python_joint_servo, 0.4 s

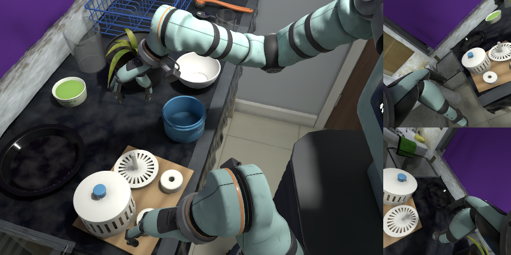R joints 26 29 -9 110 59 -107 54, 503 -244 220, 0 0 -100, 100 9 0, 46, tips 13 10 105, 18 69 106, 3 69 105. L joints 17 -6 -22 128 37 -140 71, 395 89 242, 0 0 -100, -100 0 0, 81, tips 13 10 103, 18 -89 104, 3 -89 105. Torso joints 327. Base. Camera 341 273 768, 4 -62 -78, -100 -5 0
right.servo_j([0.451, 0.507, -0.159, 1.912, 1.027, -1.876, 0.945])
right.gripper.move(0.046)
right.move_thumb(0.013, 0.010, 0.105)
right.move_index(0.018, 0.069, 0.106)
right.move_middle(0.003, 0.069, 0.105)
left.servo_j([0.304, -0.096, -0.382, 2.239, 0.645, -2.435, 1.242])
left.gripper.move(0.081)
left.move_thumb(0.013, 0.010, 0.103)
left.move_index(0.018, -0.089, 0.104)
left.move_middle(0.003, -0.089, 0.105)
torso.move(0.327)
base.move(0.000, 0.000, 0.000)

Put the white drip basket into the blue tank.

right.servo_j([0.458, 0.431, -0.285, 1.815, 0.878, -1.703, 0.859])
right.gripper.move(0.035)
right.move_thumb(0.013, 0.013, 0.104)
right.move_index(0.018, 0.065, 0.105)
right.move_middle(0.003, 0.066, 0.105)
